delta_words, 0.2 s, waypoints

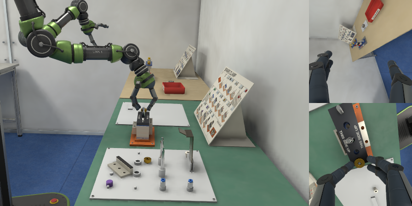R -35 365 1182, -1 100 -1, -98 -1 22, 30, tips 0 -24 145, 12 23 146, -12 23 146. L -334 112 1835, 55 50 67, -32 87 -38, 126, tips 0 75 145, 12 -74 147, -12 -74 147. Base. Camera 1282, 1 28 96, 100 -4 0

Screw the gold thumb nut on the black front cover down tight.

R right 2 down 4 near 1 ccw 16 tipright 1 close 1t500501500i500500500m500500499 L right 0 B500500500
